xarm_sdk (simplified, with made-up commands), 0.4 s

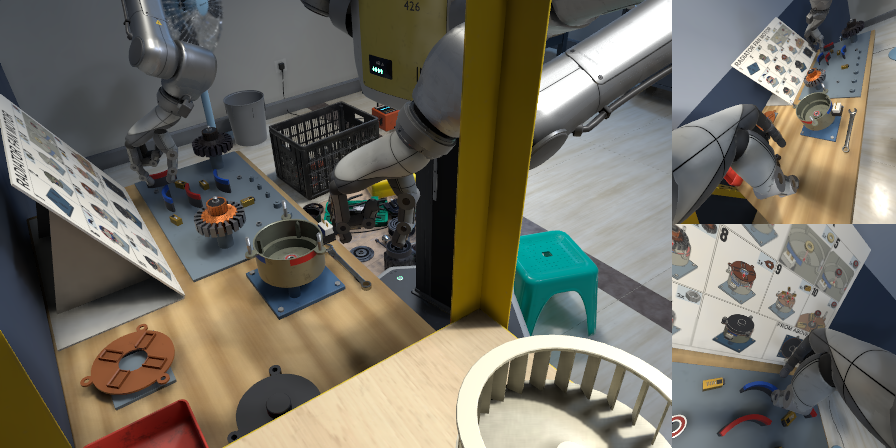R 570 -239 56, -1 0 -100, 76 -65 0, 12, tips 15 31 134, 16 71 135, 7 47 81, -11 43 71. L 550 321 166, 0 0 -100, -58 82 0, 31, tips 13 -18 134, 16 -83 135, 7 -47 80, -11 -44 71. Base. Camera 930 704 553, -53 -63 -56, -72 69 -8
right.set_servo_cartesian([570.2, -238.5, 56.1, -179.7, 0.2, 49.8])
right.set_gripper_position(98)
right.move_thumb(15.3, 30.8, 134.3)
right.move_index(16.3, 70.6, 135.5)
right.move_middle(7.0, 47.3, 80.5)
right.move_ring(-10.6, 43.3, 71.5)
left.set_servo_cartesian([549.7, 321.2, 165.8, -179.9, 0.1, -144.7])
left.set_gripper_position(253)
left.move_thumb(13.3, -18.2, 133.7)
left.move_index(16.3, -83.5, 135.4)
left.move_middle(7.0, -47.2, 80.1)
left.move_ring(-11.1, -43.8, 71.1)
base.move(0.0, 0.0, 0.0)

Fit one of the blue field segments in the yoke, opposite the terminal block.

right.set_servo_cartesian([570.0, -239.0, 34.8, -180.2, 0.5, 49.8])
right.move_thumb(15.5, 30.7, 134.6)
right.move_index(16.1, 70.7, 135.4)
right.move_middle(6.9, 47.3, 79.7)
right.move_ring(-10.7, 43.1, 71.0)
left.set_servo_cartesian([549.8, 321.1, 165.7, -180.0, 0.1, -144.8])
left.set_gripper_position(251)
left.move_thumb(13.5, -18.3, 133.7)
left.move_index(16.5, -83.4, 135.4)
left.move_middle(6.2, -46.6, 79.9)
left.move_ring(-11.1, -43.2, 70.5)
